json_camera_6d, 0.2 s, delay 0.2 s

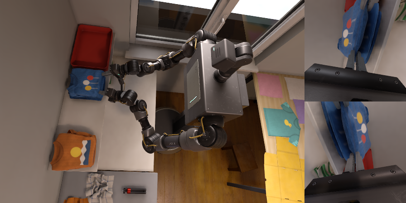R -316 -176 1146, -95 17 26, -31 -33 -89, 5. L -321 -54 1102, -91 -16 39, 32 34 89, 6. Base. Camera 1434, 14 -33 -93
{"right": {"position": [-0.316, -0.176, 1.146], "rotation": [0.061, 0.929, -0.364, -0.306, -0.330, -0.893], "gripper": 0.005}, "left": {"position": [-0.321, -0.054, 1.102], "rotation": [0.270, -0.928, 0.256, 0.319, 0.337, 0.886], "gripper": 0.006}, "base": [0.000, 0.000, 0.000]}

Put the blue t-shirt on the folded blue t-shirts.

{"right": {"position": [-0.316, -0.177, 1.146], "rotation": [0.060, 0.930, -0.364, -0.308, -0.329, -0.892], "gripper": 0.021}, "left": {"position": [-0.320, -0.055, 1.103], "rotation": [0.271, -0.928, 0.256, 0.320, 0.337, 0.885], "gripper": 0.021}, "base": [0.000, 0.000, 0.000]}
